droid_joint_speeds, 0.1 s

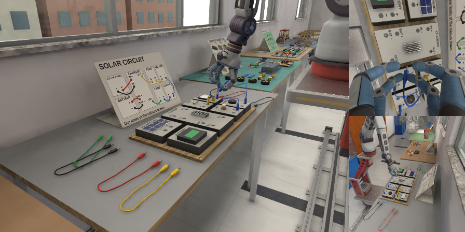R joints 33 45 127 87 16 -109, 528 -189 171, 25 16 -95, 96 -19 22, 22, tips 18 -20 130, 18 18 128, -18 7 143, -18 -15 146. Torso joints 626. Base. Camera 128 772 451, 51 -78 -37, -84 -54 -1

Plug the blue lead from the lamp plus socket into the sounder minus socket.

[-0.05, -0.03, 0.02, 0.27, -0.57, -0.44, 0.82, 0.000, 0.000, 0.000, 0.000, 0.000, 0.000, 0.000, 0.000, 0.000, 0.000, 0.000, 0.000, 0.000, 0.000, 0.000, 0.00]
